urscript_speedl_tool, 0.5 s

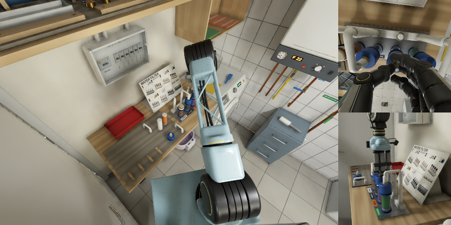R 222 856 919, 1 100 0, 65 0 76, 6, tips 0 -10 175, 30 -3 174, 0 19 179, -30 1 174. Camera 1045, 0 78 62, 100 0 0

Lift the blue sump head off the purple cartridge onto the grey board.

speedl(in_tool([-0.009, 0.004, -0.001, 0.00, 0.00, -1.75]), a=5)
rq_move(255)
set_thumb([0.000, 0.000, 0.000])
set_index([0.000, 0.000, 0.000])
set_middle([0.000, -0.003, -0.002])
set_ring([0.000, 0.000, 0.000])
